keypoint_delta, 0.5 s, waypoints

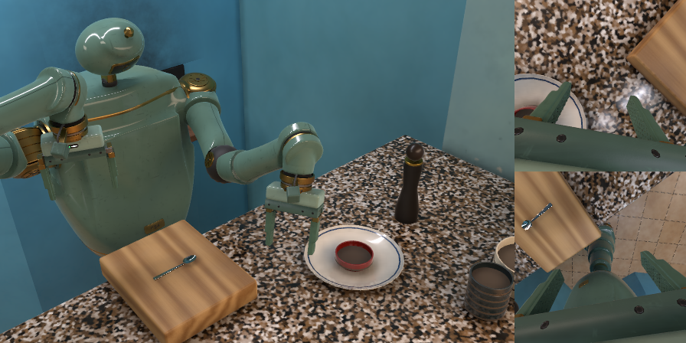R -363 617 942, 0 100 1, -95 1 -30, 110. L 48 751 915, -11 95 -29, -93 1 37, 80. Camera 851, -1 53 85, 100 3 0

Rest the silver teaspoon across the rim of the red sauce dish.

R472499485502502492497500507 L490501495497498503495499497
